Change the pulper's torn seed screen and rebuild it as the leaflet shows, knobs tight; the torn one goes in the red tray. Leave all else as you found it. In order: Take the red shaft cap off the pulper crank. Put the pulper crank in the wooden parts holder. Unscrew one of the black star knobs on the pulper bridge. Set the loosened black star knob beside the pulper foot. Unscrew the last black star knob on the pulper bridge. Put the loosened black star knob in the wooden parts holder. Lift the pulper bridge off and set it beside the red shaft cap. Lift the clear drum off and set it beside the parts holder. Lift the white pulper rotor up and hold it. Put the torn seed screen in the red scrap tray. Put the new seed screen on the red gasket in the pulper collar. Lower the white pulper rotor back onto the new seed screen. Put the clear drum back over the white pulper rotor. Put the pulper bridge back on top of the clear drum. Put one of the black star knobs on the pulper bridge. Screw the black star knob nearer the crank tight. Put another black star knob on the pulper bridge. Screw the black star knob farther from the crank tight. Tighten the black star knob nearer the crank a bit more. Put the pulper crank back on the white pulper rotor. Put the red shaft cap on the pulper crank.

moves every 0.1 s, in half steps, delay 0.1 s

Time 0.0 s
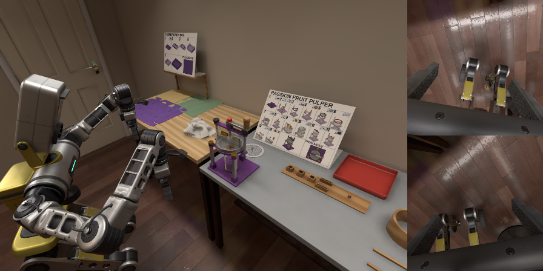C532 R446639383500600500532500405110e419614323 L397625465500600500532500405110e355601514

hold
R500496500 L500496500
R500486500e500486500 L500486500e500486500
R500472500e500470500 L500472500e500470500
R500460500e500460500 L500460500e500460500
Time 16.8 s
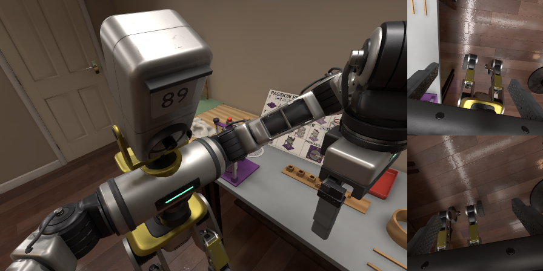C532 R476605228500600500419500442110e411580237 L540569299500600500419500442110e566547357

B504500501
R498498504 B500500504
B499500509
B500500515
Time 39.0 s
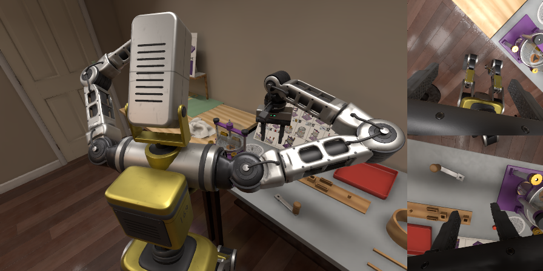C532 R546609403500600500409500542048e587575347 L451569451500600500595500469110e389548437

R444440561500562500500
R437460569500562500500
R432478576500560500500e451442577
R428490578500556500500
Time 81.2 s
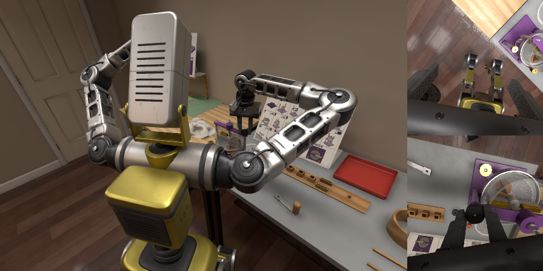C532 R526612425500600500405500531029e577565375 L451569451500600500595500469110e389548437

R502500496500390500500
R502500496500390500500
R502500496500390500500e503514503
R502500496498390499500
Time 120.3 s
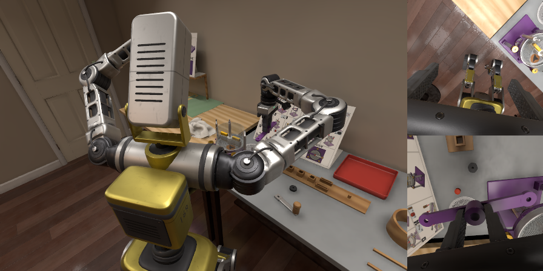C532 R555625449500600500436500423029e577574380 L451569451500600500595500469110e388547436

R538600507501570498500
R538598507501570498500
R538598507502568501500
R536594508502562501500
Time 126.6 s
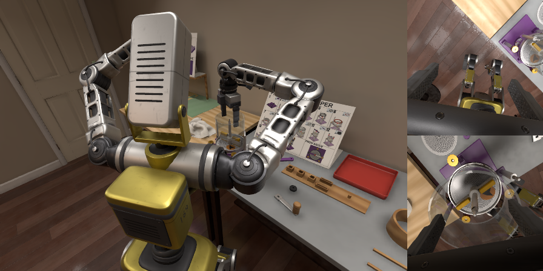C532 R512602440500600500536500407100e564562392 L451569451500600500595500469110e388547436

R500424500e476446484
R498444499e479454483
R500470500e488474488
Re497492497
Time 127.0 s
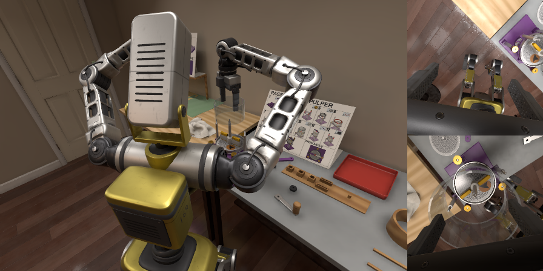C532 R512586440500600500536500407100e559552389 L451569451500600500595500469110e388547437

hold
R500500500
hold
R505498498502502501500
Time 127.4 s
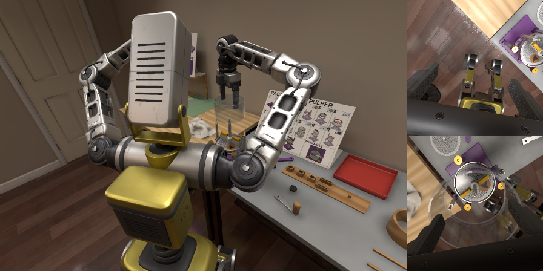C532 R512585440500600500536500407100e559551389 L451569451500600500595500469110e388547437

R531500483502514501500
R562500465500526500500
R585500451500536500500e556508434
R594498446500540500500e552500416
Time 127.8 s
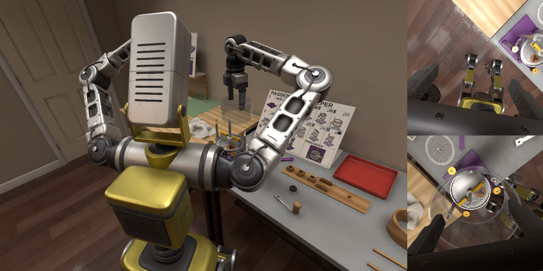C532 R521585435500600500523500403100e564552384 L451569451500600500595500469110e388547437

R597502445500542500500e549506414
R597510445498544499500e548522420
R591532449498550499500e545536428
R581554456500554500500
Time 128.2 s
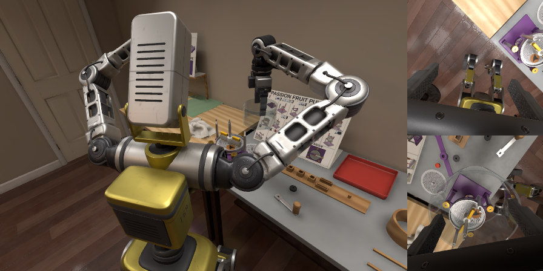C532 R542587423500600500490500400100e575554366 L451569451500600500595500469110e388547437

R559578468500554500500
R536598480498550499500
R517608490498546499500
R506610496500544500500e513536484
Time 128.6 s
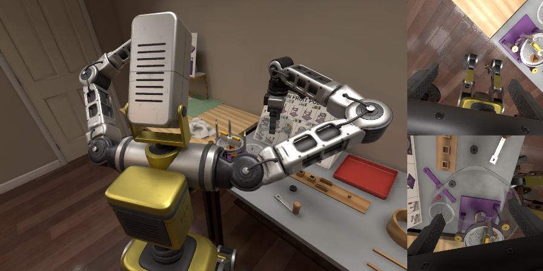C532 R553602417500600500457500410100e583565354 L451569451500600500595500469110e388547436

R500610500500542500500e512536492
R500610500500540500500
R500612500500540500500
R500610500500540500500
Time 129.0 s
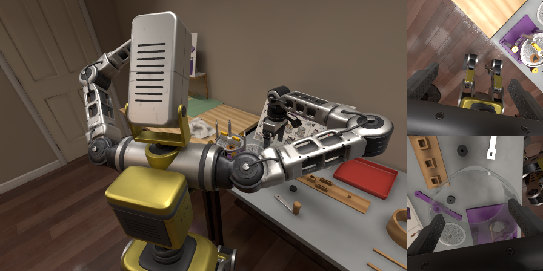C532 R554630417500600500428500431100e586574353 L451569451500600500595500469110e388547436

R498606499500538500500
R500602500500534500500e504524512
R500582500500522500500e500516515
R500560500e498510514
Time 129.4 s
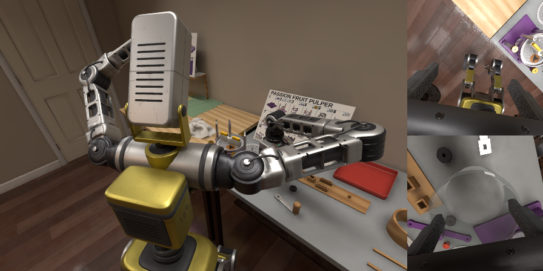C532 R553652417500600499412500452100e587580355 L451569451500600500595500469110e388547437

R500542500503502499500
R500530500
R498516499500500500500
R500504500
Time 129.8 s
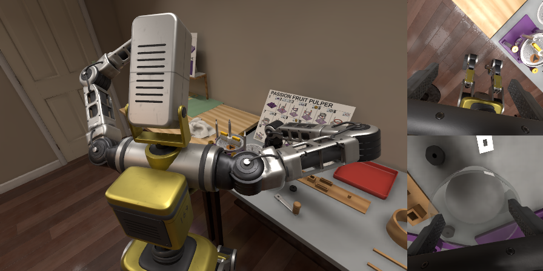C532 R553661417500600501411501454100e587583357 L451569451500600500595500469110e389547436

hold
hold
R500500500500500500490
R500500500500500500490
R500498500500500500490
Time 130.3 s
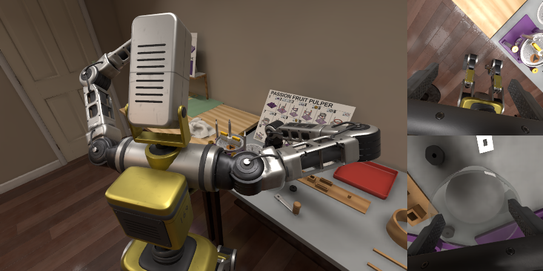C532 R553661417500600500411500454098e587583357 L451569451500600500595500469110e389547436

R500498500501500498482
hold
hold
hold
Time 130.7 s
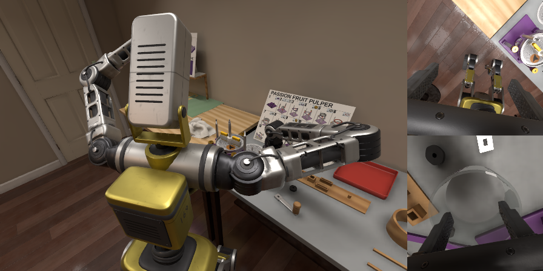C532 R553661417500600501411501454072e587583357 L451569451500600500595500469110e389547436

hold
R501470498 L528514494500500500460e515486495
R505438498 L558528490500500500460e532472490
R523422497 L580536484500500500460e550470490
R541422495 L589540483500500500478e563484500
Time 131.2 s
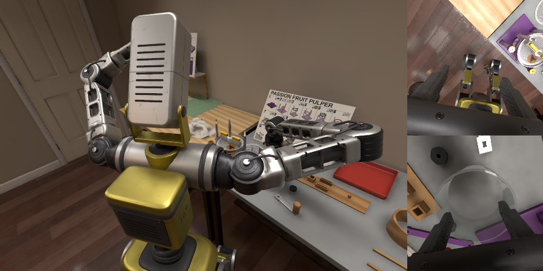C532 R554654417501600501411501454072e587581355 L457572450500600500595500469070e392544435

R557426493 L591542484e570496508
R562432491 L593544485e574504509
R555446493 L591544484e576506506
R542460494 L591544484
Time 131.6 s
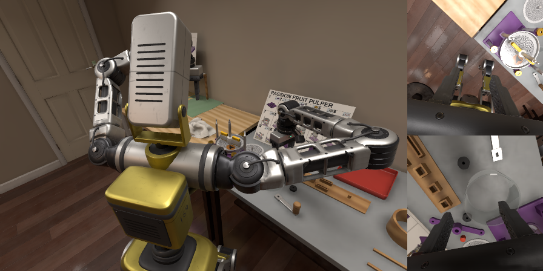C532 R563640415500600501411501454072e588580346 L474579447499600500595501469048e407542436

R523478497498500499500 L591542484
L591542484
L589540485
L582538484
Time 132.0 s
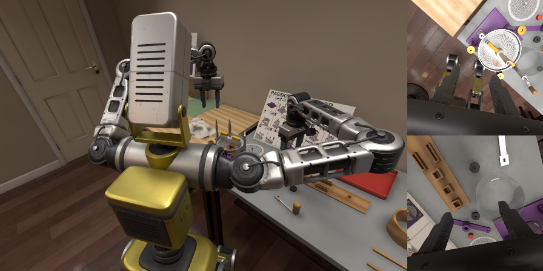C532 R570632414500600500411500454072e588580344 L493589443499600500595501469048e425546436

L568532487e563516483
L551524491
L528512494
hold
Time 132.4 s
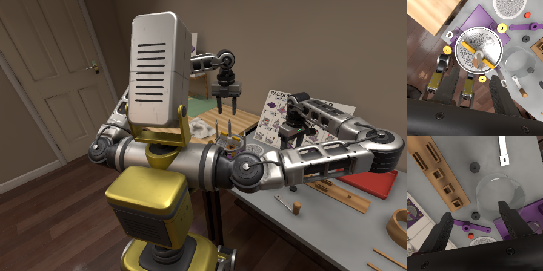C532 R570633414500600500411500454072e588579344 L511597440499600500595501469048e440550433

hold
hold
L499522502
L499546502
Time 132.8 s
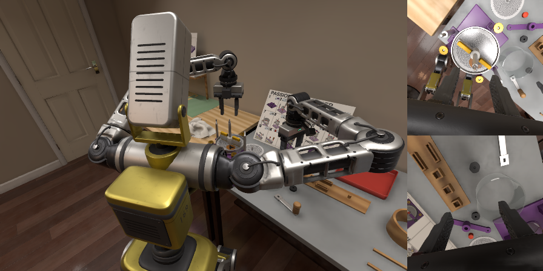C532 R570633414500600500411500454072e588579344 L512597440500600500595500469048e441550433

L499556502
L500550500
L498544499
L500536500
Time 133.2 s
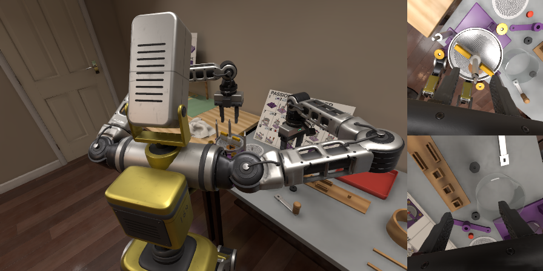C532 R570633414500600500411500454072e588579344 L512608440500600500595500469048e440554436

L500520500
hold
L500500500
hold
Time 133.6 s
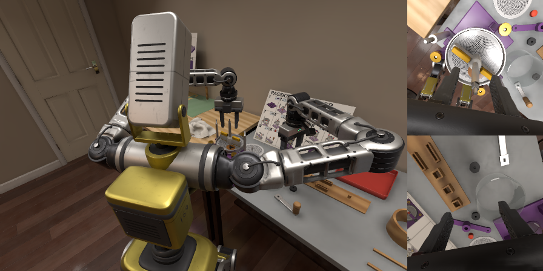C532 R570633414500600500411500454072e588579344 L512613440500600500595500469048e440556437

L500500500500498500460
L500500500500498500460
L500500500500500500460
hold
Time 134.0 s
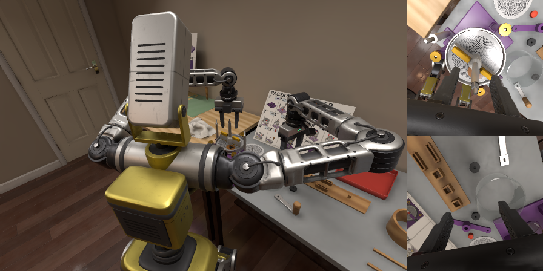C532 R570633414500600500411500454072e588579344 L512613440500600500595500470048e440556437

hold
L500500500500500500476
hold
hold
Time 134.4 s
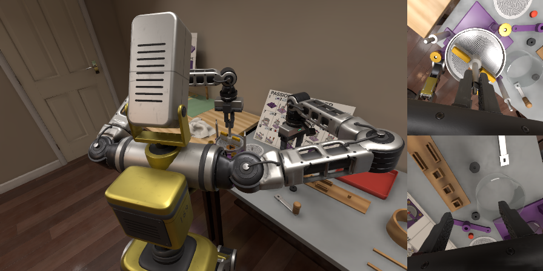C532 R570633414500600500411500454072e588579344 L512613440500600500595500469011e440556437

L500488500
L500476500
L500468500
L500466500
L500454500e499480487
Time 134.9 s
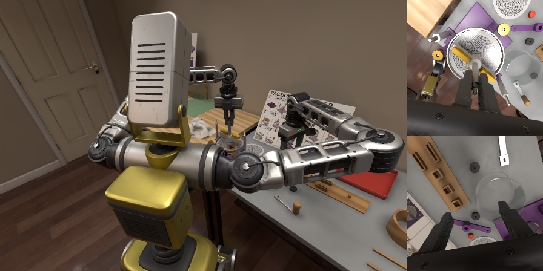C532 R570633414500600500411500454072e588579344 L512609440500600500595500469011e440554436

L500440500e501474481
L500424500e506474476
L500416500e509476473
L500426500e511480474
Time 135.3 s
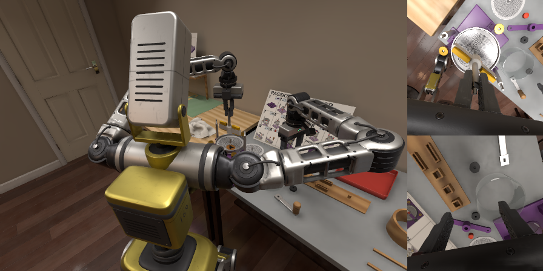C532 R570633414500600500411501454072e588579344 L512596440500600500595500469011e441550433

L500444500
L500470500
L500490500
hold
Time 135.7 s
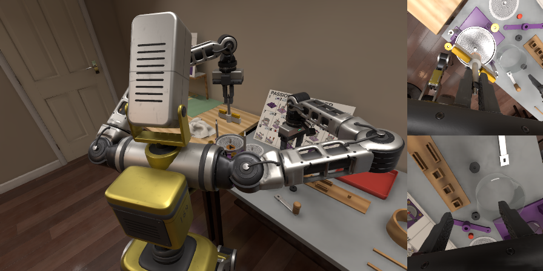C532 R570633414500600500411500454072e588579344 L512584440500600500595500469011e443546428

hold
R478472510503472497476 L479490524501498498500
R457444521508444492500 L458482550500494500500
R440426529512426488500 L439482568498492499500
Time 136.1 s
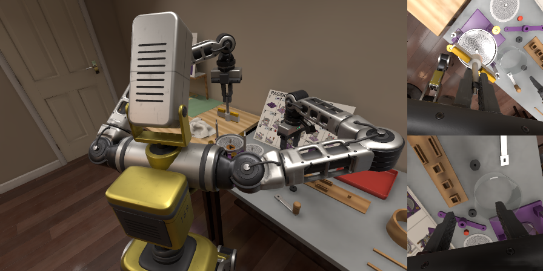C532 R567629416502600502418503442049e587579345 L509582444500600501595500470011e441546429

R436420530510418487500 L435490573500492500500
R433416531509416484500 L432494576500492500500
R430418532508416480500e478444543 L429496577500492500500
R429422531506416476500 L429498577500492500500
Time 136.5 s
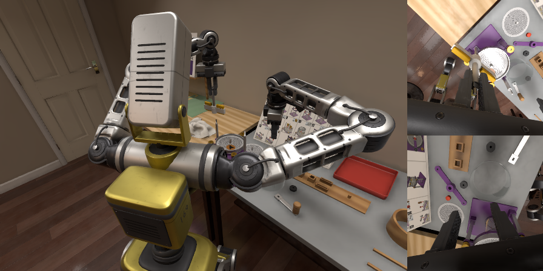C532 R555613421508599512459514410048e585571353 L497581457500600500597500475011e431547435

R426432532504416476500 L431500577502492501500e463504515
R417462539502418475500 L434500574500492500500
R404492542501418472500 L438498570500492500500
R399510545500420470500e450464579 L448500558500492500500
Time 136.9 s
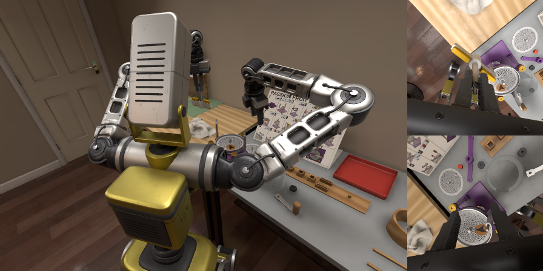C532 R536600430516596523531518406048e578559364 L480580476501600500598499482011e423548439

R401516545500422468500e444468578 L461500542
R410532538500428470500e442480576 L480498522502498501500
R424550531498440473500 L494498508
R456578518498466484500
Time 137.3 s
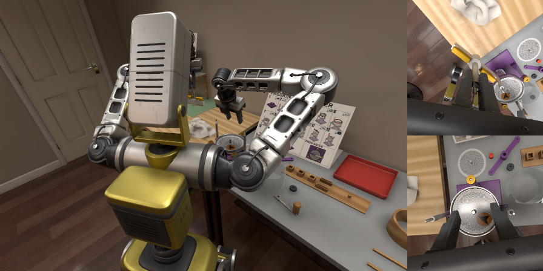C532 R516605439523591534578504438048e567553381 L473580484501600500599499485011e420550441

R484598506
R500594500
R503576499501500503500
R500560500e501522513
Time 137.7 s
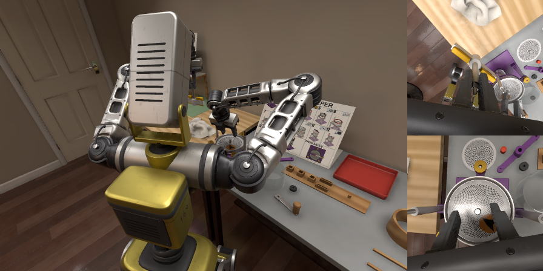C532 R512624441524591535584499446048e563558391 L474580484500600500599500485011e420550441

R500546500
R500526500
hold
hold
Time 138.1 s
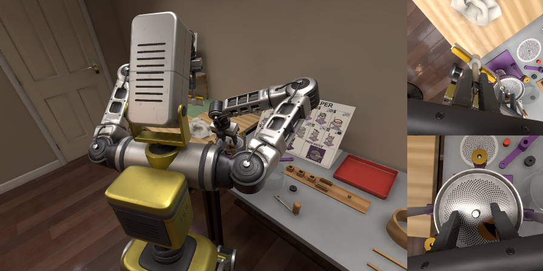C532 R512632441523591535584500446048e563562394 L474580484501600500599500485011e420550441

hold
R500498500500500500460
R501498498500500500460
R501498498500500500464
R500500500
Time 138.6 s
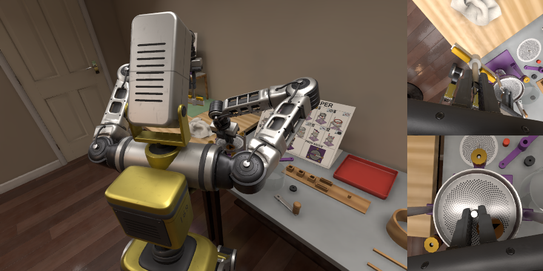C532 R512632440523591535584500446011e563562393 L474580484501600500599500485011e420550441

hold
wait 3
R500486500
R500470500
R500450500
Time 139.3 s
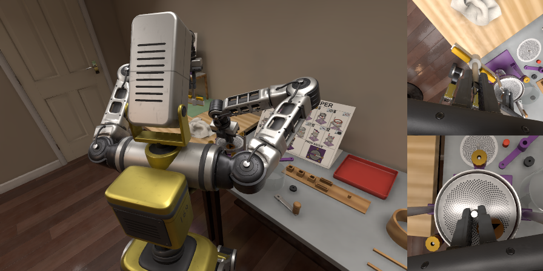C532 R512631441523591535584500446011e563562393 L474580484500600500599500485011e420550441

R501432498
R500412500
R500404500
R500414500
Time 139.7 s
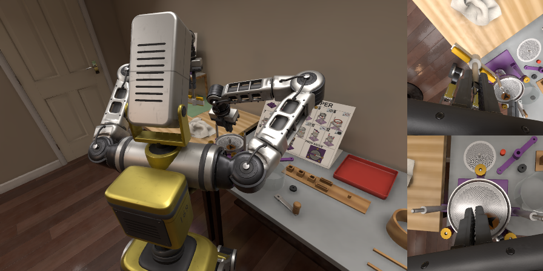C532 R512614441523591536584500446000e563556389 L474580483501600500599500485011e420550441

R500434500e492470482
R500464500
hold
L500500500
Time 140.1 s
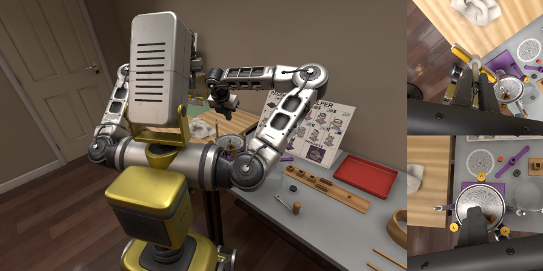C532 R512602440523591535584500446000e562550385 L473580483501600500599500485011e420550441

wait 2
R500500500
R500518500500500500540
R501548503500500500540
R501574503500498500535
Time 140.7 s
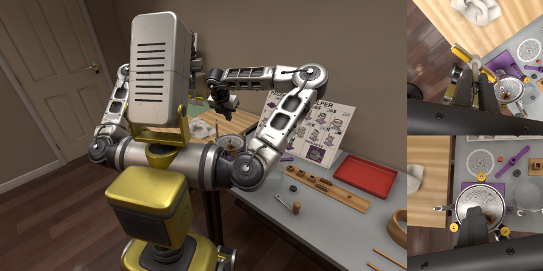C532 R512603440523591536584500446000e562551386 L474580483501600500599500485011e420550441

R500590500
R500588500
R500574500
R500558500e498518514
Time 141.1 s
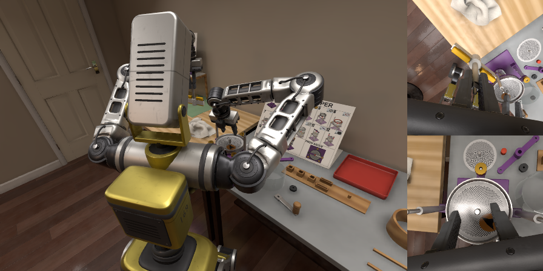C532 R512622441523591536585500447047e563558390 L474580483501600500599500485011e420550441

R501546498
R500530500
R498514499
hold
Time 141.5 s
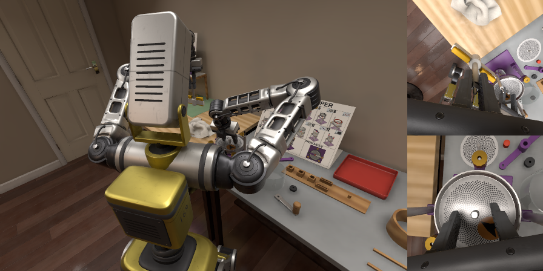C532 R512632441523591536585500447047e563562393 L474580483501600500599500485011e420550441

hold
hold
R502500501500500500460
R502500501500502500460
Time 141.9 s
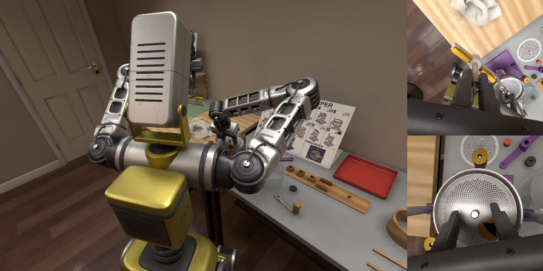C532 R512632441523591536585500447046e563562393 L474580483501600500599500485011e420550441

R502500501500502500467
hold
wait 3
R500486500
R500470500
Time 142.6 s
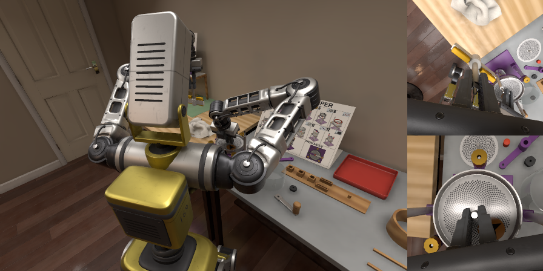C532 R512632441523591535584500446011e563562393 L473580483501600500599500485011e420550441

R500450500
R500432500
R500412500
R500402500
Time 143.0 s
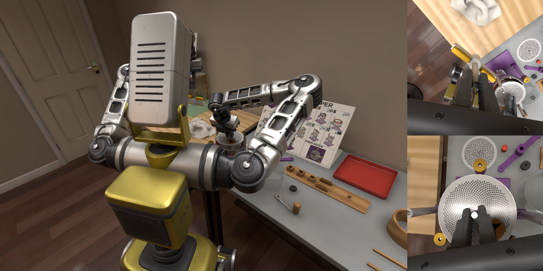C532 R512622441523591535584500446011e563558390 L474580484501600500599500485011e420550441

R500412500
R500434500e492472482
R500464500
hold
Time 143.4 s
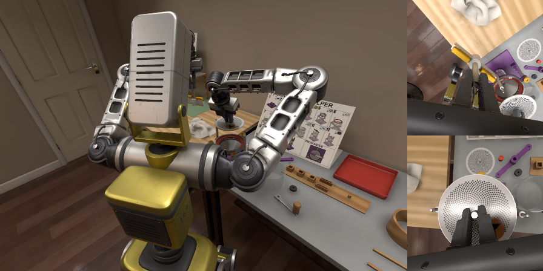C532 R512604441523591535584500446011e563552386 L474580484501600500599500485011e420550441

hold
R500500500
R505498498
R535496493500504500500
R568492487500508500500
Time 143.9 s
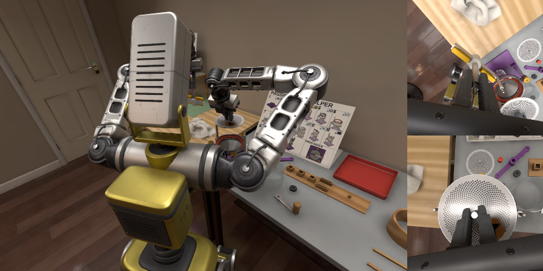C532 R513603441523591535584500446011e562551385 L473580484501600500599500485011e420550441

R595488481499512502500
R606484479499512502500
R611484479498512499500e549526429
R611484479498514499500e539524432
